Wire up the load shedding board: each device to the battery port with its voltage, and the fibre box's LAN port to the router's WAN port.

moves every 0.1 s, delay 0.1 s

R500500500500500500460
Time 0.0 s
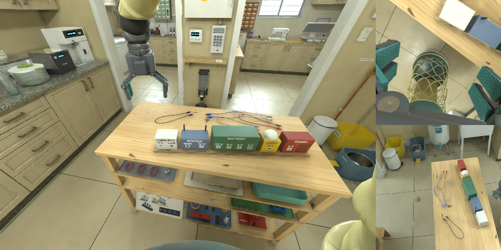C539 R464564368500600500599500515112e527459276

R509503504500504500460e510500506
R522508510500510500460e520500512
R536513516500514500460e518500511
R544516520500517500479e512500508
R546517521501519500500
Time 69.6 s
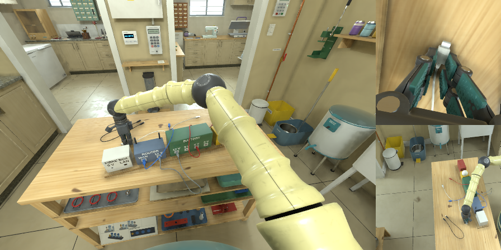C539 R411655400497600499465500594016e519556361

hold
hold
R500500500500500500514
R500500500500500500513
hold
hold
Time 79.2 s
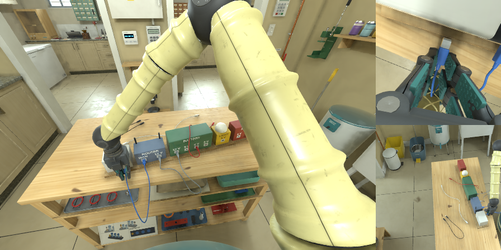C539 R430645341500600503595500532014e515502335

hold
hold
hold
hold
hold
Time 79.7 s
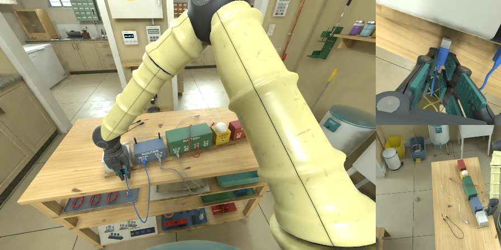C539 R430646341500600503595500532014e515502335

hold
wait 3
R497499504
R495498507
R496499506
R498500505
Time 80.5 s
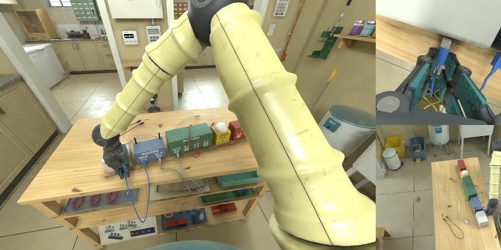C539 R429645343500600502595500533014e515503335

R498500505
R498499505
R497500507
R495499511
R495499511
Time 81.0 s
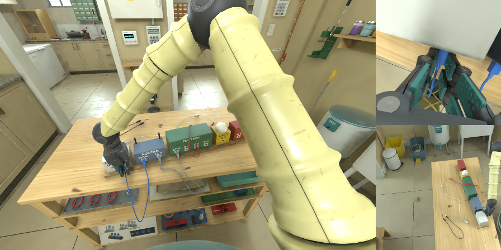C539 R428645346500600502595499532014e515505337

R495499510
R496499508
hold
R497498503
R498498500e502497498
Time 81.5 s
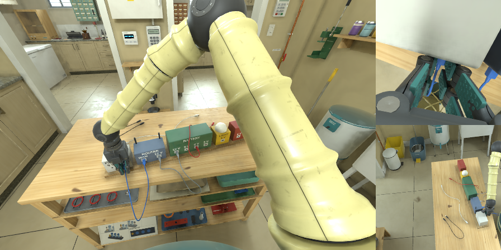C539 R427645348501600501595499532014e515506338

hold
hold
R498498500
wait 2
R498498499501499501515
R498498499501499501513
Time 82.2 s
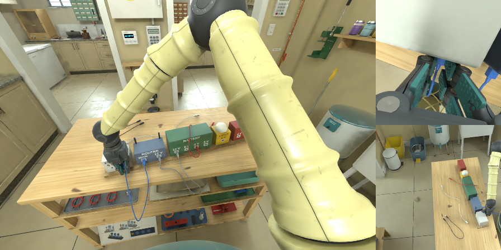C539 R427645347500600502595499532014e515506337

hold
R501499500500500500500
R501492500500501500500
R502477498500503500500
R502462496500504500500e516480490
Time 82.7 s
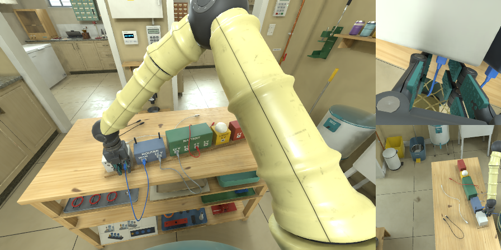C539 R427643347500600503595500532027e516504336

R502451495500505500500e521476488
R503446497500506500500e522474485
R504445501500508500500e523474484
R509452510500511500523e523479486
R517463526501515500500e523484489
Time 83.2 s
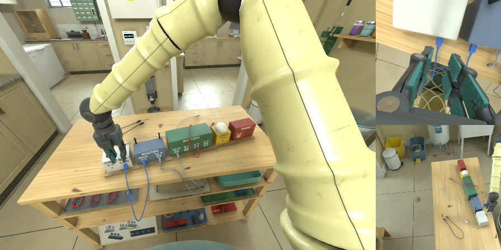C539 R429618346499600503598500521027e527491329

R524477538502518500500e521490494
R528490544502518499500e516494498
R530499545502518499500e512497501
R530501546503518499500e511499501
R531500547503518499500e509500502
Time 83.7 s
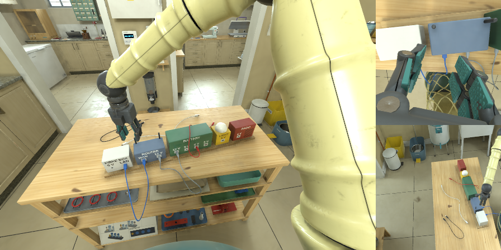C539 R441607365501600506599499490050e537486326

R530499547503518499500e507501502
R530499547504518499500e505502503
R530499547504518499500e503504504
R530499547503518498500e501505506
R529501546503518498500e499508508
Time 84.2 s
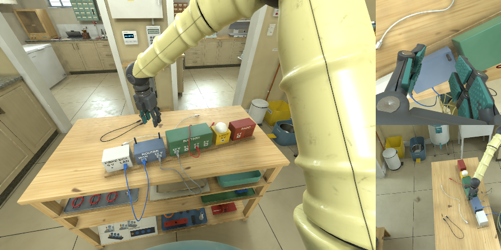C539 R458606391505599510590500457050e542487328

R529504547503518498500
R529508546502517498500
R529512546502516499500
R527516545502515499500e499521519
R526518543502514499500e499524521
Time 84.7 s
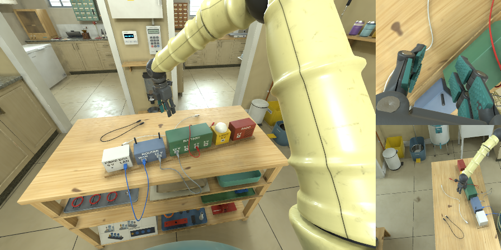C539 R474609417511599510571499430050e541494335

R526522542501513499500e498527521
R526525541501512499500e499529521
R527527540501512499500
R527528539501511500500
R527529540501511500500
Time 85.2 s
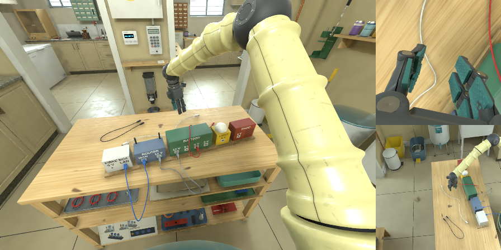C539 R489622440515599508552499414050e541510347

R526528540501511500500
R524528540501511500500e501544522
R521524535501509500500
R516519527501507500500
R510512517501505499500
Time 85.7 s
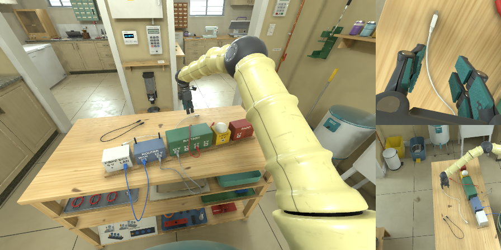C539 R503636461516599504533499406050e541531358

R503505507
hold
hold
R500500500
R502505502500500500472
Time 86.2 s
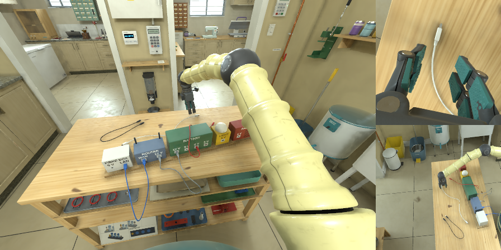C539 R505639465517598504529499404050e540537360

R506514506
R509520509
R509521508
R507518505
R505513503
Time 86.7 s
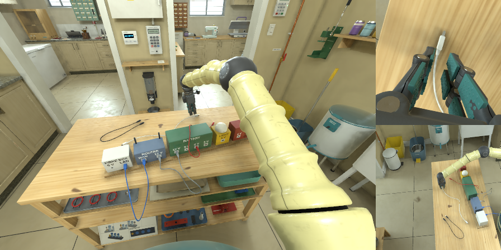C539 R509647468517599504529499404022e540544362

R503511501
R502512501
R501511500
R500506500
hold
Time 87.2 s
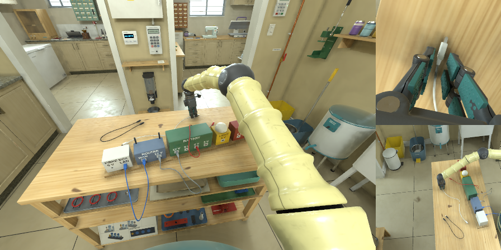C539 R510654470517598504529499404022e540549364

hold
R500499500501500500478
hold
R500499499500500500500
hold
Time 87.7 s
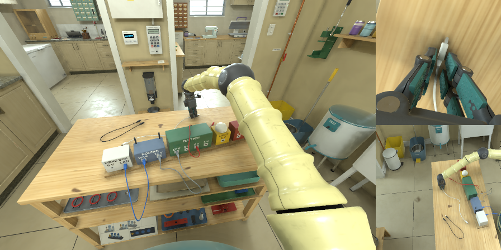C539 R511654470517598505529500404009e541549364

R500499500
R500495500
R500489500e505495499
R500479500
R500473500
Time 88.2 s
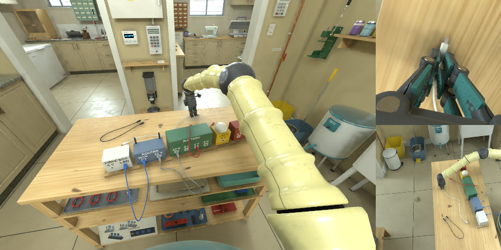C539 R511652470517598505529500404008e542548364

R500480500
R500492500
hold
hold
hold
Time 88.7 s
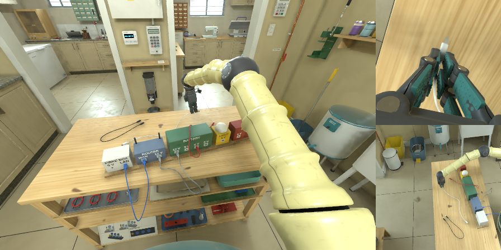C539 R511644470517598505529500404008e542543362

hold
R504483504500495500500
R509466509500491500500
R514450513500488500500
R516444515500485500500e513487497
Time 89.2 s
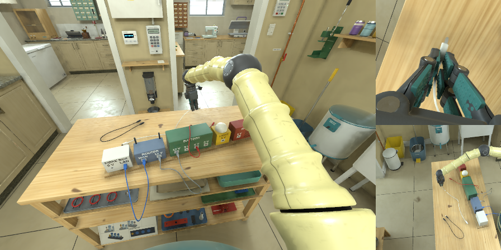C539 R513637472516598506535500406008e544541362

R518439518500483500500e514489497
R518438516500481500500e512488496
R510439500500478500500e516471489
R498445481500475500500
R485464462500476500500
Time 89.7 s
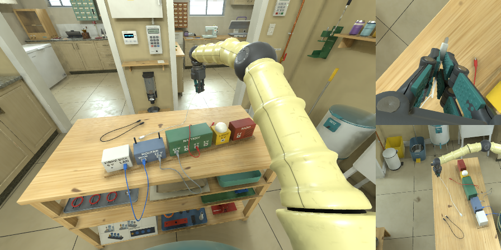C539 R521605478513599511565500424008e551530358

R475486451500480500500
R471502445499482500500e520457474
R471508441498484500500e519465476
R472508439499485500500e515469476
R471507438499485500500
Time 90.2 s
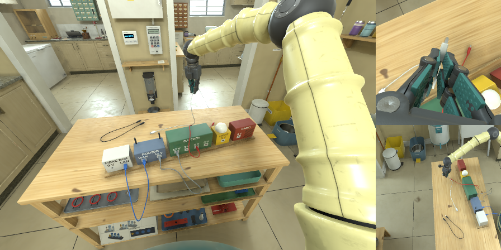C539 R509598452509598516589499454008e562505344

R472508437498484501500
R476510436498484500500e513477479
R485511435499484500500e518479479
R493511433499483501500e521480478
R500511432499483501500e525483477
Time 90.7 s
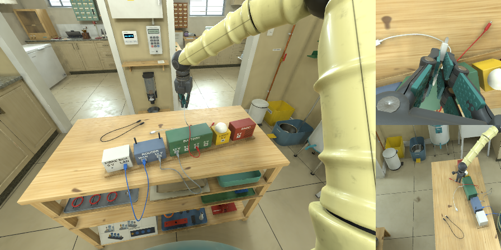C539 R496602418504598518599499483008e569490331

R506512433499484500500e526485477
R513513433498484500500e529487477
R518513433498484500500e532488476
R526516437498485500500e535492477
R534520444499486500500e537497479
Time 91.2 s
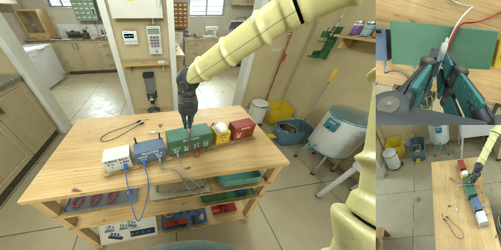C539 R501608381498598518599499515008e583480317

R544526462499489500500e540505486
R552530483499493500500e541512494
R552530502e538517500
R548527512499499499500e531518504
R538521514e523515504
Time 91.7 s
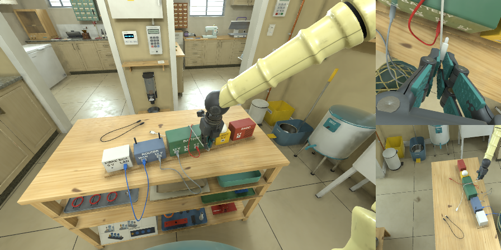C539 R524622365494598517595500532008e604484310

R528515511e515510502
R516508506e507505500
R505503502
R500500500
hold
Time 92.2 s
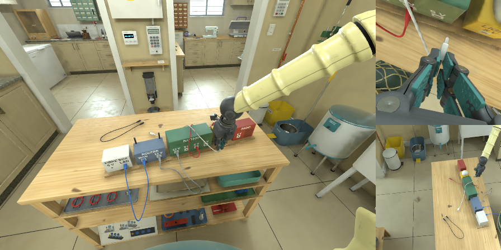C539 R537629370495598516595500532008e612489311

hold
hold
R498505501496500511500e526516499
R497510501492500522500e553537498
R498512502491500527500e566553498
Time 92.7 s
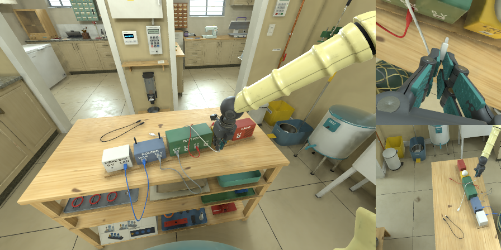C539 R537630370490598514594505532008e616491311

R498511503491500528500e568563496
R497511503491500527500e565570495
R497510502492501527500e559574493
R498511502492501527500e550574492
R500511502492500527500e541572492
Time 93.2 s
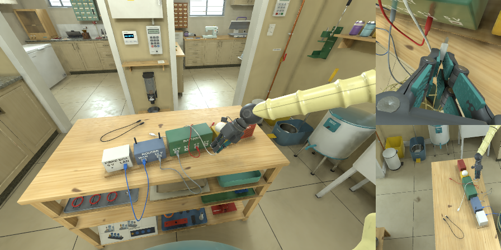C539 R536636371444583499580554527008e648523309

R500511502491500526500e532567493
R499510502491501526500e523561496
R498511503492501526500e515553500
R499511503492501526500e507543505
R498512504492500526500e499537512
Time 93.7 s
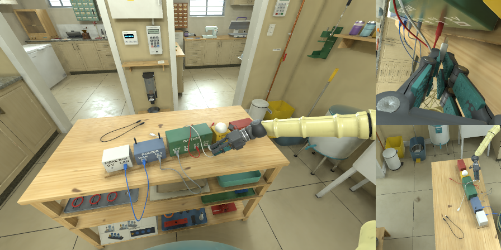C539 R535642372413548488546588515008e662556308

R498514506491501527500e491533520
R498516508491501527500e484529528
R499511506495501518500e486518522
R499504503
R498500500500501501500
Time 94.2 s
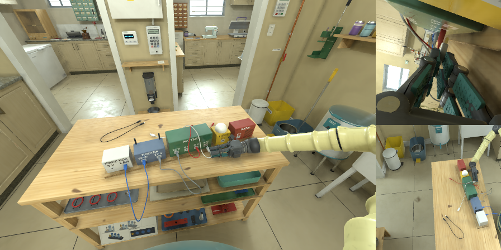C539 R534649375401504484504600502008e657571318

hold
R499500500
hold
hold
R499498503
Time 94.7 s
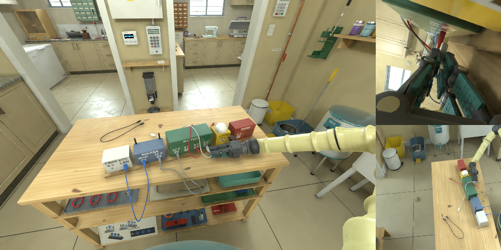C539 R534649375401503485503600502008e657571318

R500498506
R498499506
R496500504
R496500504
R496499504
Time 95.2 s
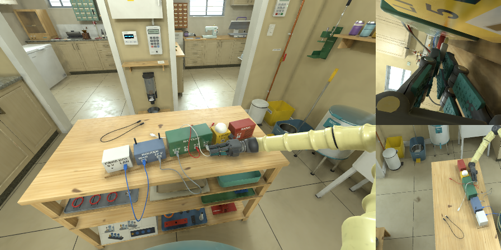C539 R533649377401503485503600501008e656571320

R497499504
R498499505
R498499504
R497499503
hold
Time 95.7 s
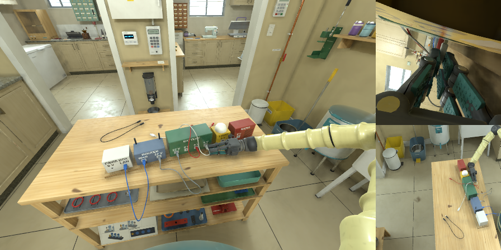C539 R532649379401503484503600501008e654571322

hold
R497499504
R497499505
R496498508
R495498509
R496498508
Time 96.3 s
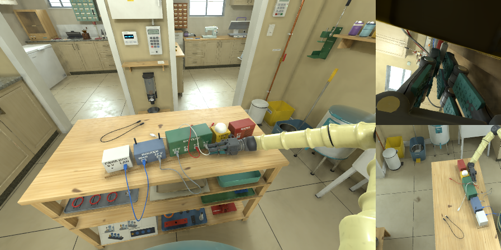C539 R532649380401503484503600501008e654571323

R496498506
R498498502
R499498499
R499498498
hold
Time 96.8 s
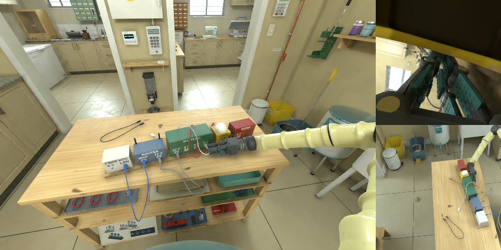C539 R532649380401503485503600501008e654571322

R500498499
hold
R500498499501500501514
R500498499501500501510
hold
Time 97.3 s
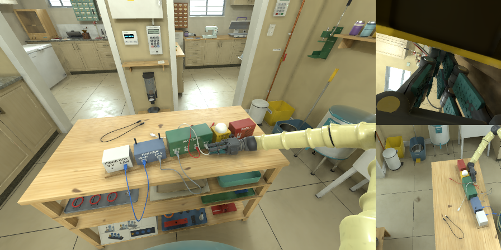C539 R532649380401503485503600501010e654571322

R499500499500500500500
R501500499
R512498498500500499500
R522493495501500496500
R519481491504499488500e522486468
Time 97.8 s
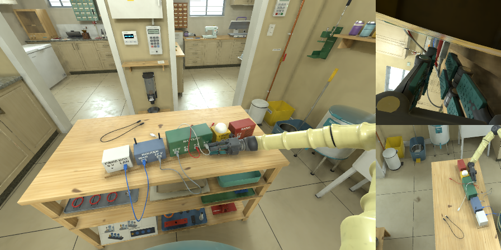C539 R535648380401504485503600501018e656570320

R510471489507499480500e525481460
R504464491508498477500e520477464
R501461494508497477500e511474475
R501460497509496476500e505471482
R501456498510494474500e499468489
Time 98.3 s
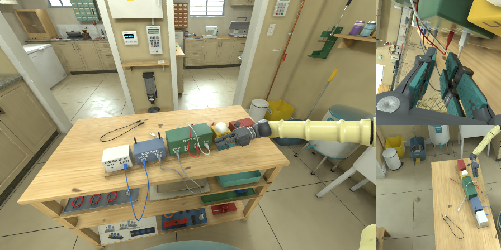C539 R541633375408537485535593513018e666560303

R498451500511493472532e492464497
R487454506512491471500e477454515
R476460511512489473500
R464474515509488478500
R456487516507487483500
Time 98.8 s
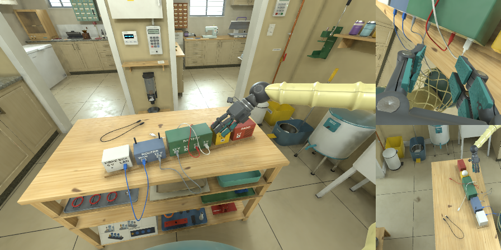C539 R536609377439578487570561538050e658537305

R453496517506487486500e437460544
R452498519505488488500e437469541
R450499520505488489500e435474538
R449499521506488490500e434478534
R449499520507488490500e433481530
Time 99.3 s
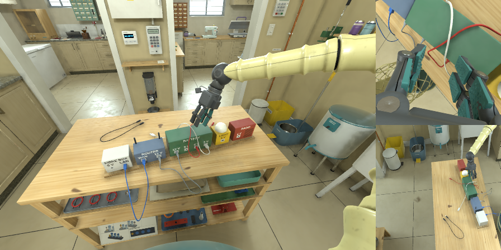C539 R511606387465593485571536560050e624515328

R450498520507489490500e433484525
R450500520507489490500e433488522
R450503522508489491500e433492520
R451507522508490492500e436497518
R452511521508490493500e438502516
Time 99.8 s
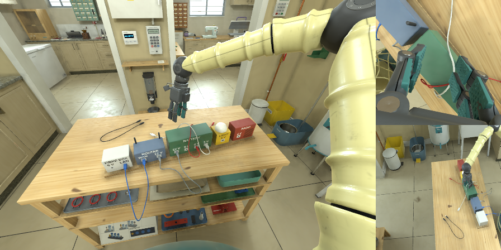C539 R484606398487599492561515578050e587508342

R455518520507491494500e442508515
R457526519505493495500e447515515
R463534516504494497500e456521515
R468540513503495499500e464525515
R474542510502497500500e471527514
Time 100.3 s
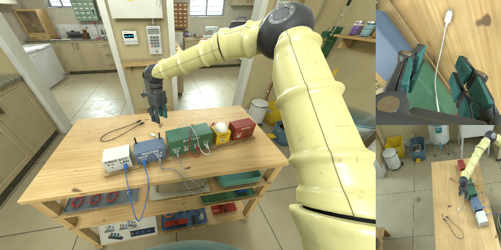C539 R460618409498600500548501587050e556514351

R477541509501497501500
R481536507
R486528506501499501500
R493516504
R498506501
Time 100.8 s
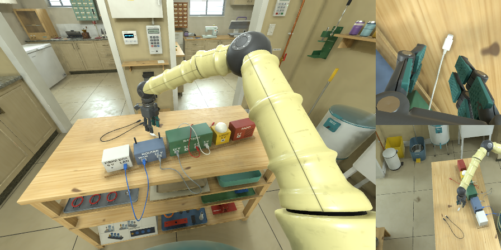C539 R448638413498600501544500590050e542528357

hold
R501499500500500500500
hold
R500501500500500500480
R501510504499500497500
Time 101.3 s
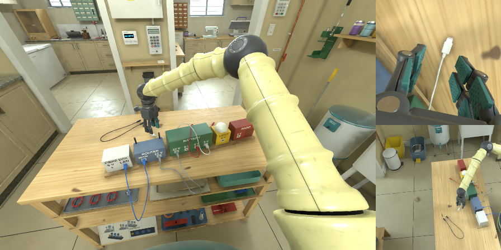C539 R447639413498600501544500590050e541529357

R503523509497501494500e485521507
R503529509497501494500e484525508
R502526505498501495500e486519505
R501518501e492513503
R501514499500500499500
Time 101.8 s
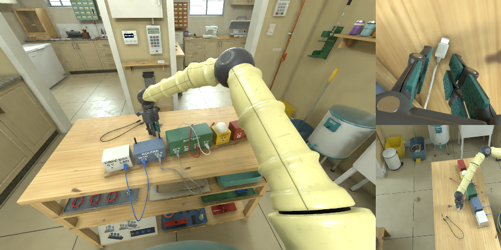C539 R448650416506600497545500589030e535538359

R501511499
hold
hold
R500499500500500500470
hold
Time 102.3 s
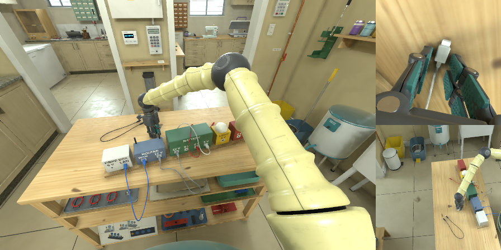C539 R449654416507600497545500589030e534540360

hold
hold
hold
R499496500
R499490500
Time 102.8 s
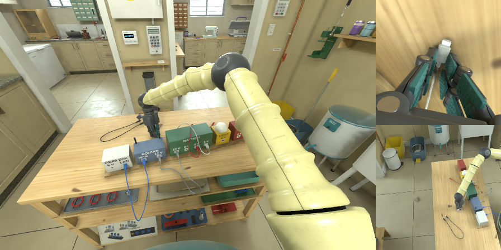C539 R449654417507600497545500589016e534540361

R499480500
R500472500
R500477500
R500490500
hold
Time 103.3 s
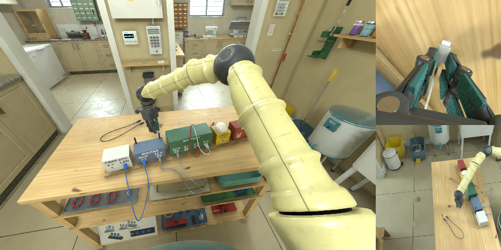C539 R448644417507600497545500589016e535534359

hold
R500500499
R501496498
R506483495500502500500e511488497
R512468492500504500500e518477493
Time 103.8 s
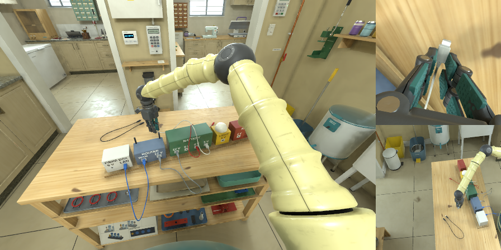C539 R449643416507600497545500589016e535534358

R517454488500506500500e523466488
R520445485500507500500e526461484
R522440485500508500500e528459481
R523440484499508500500e529461479
R525440483500508501500e532461476
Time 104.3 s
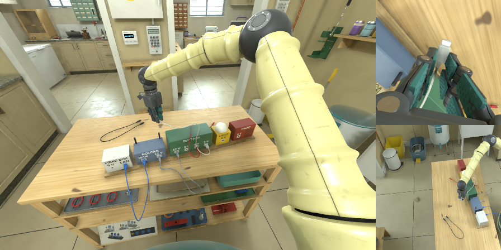C539 R459616409506600497556499583016e548516351

R525440481502508502500e535461473
R526440477503508503500e538461469
R526440475504508504500e540461464
R524443473506508505500e540464461
R523445471508508505500e540466458
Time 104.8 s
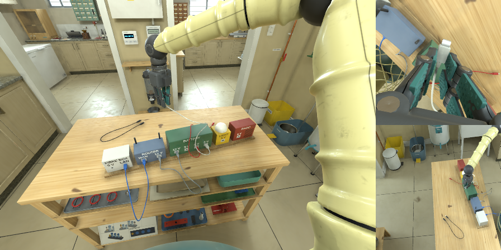C539 R473584398499600504568498573016e568494335

R523446471509507506500
R523445471510507506500
R524446471510507506500e538474449
R525447469510507505500e539478448
R530453467509508504500e541484449
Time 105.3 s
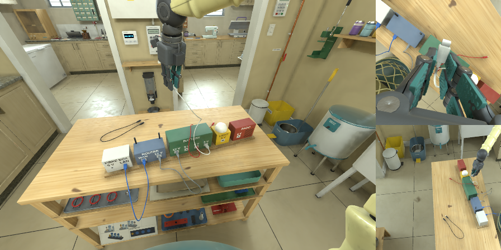C539 R486554382490597523578493562016e590477309

R535464466508508503500e552502464
R543488467503509502500e564527490
R550513472498509500500e563537502
R549535479494508498500e554542512
R542545480491507497500e542538512
